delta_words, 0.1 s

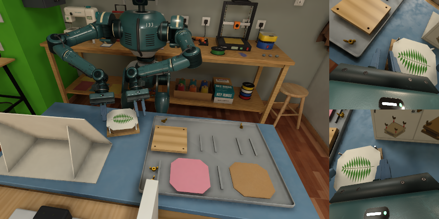R -269 566 693, 16 70 -69, -97 -3 -25, 0. L -100 567 735, 21 71 -68, -96 1 -29, 22. Base. Camera 620, 2 59 81, 100 -3 0

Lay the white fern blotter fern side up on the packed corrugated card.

R right 6 down 7 away 4 tipnear 4 ccw 1 tipright 2 L left 4 down 4 away 2 tipnear 5 cw 1 open 2 B500500500
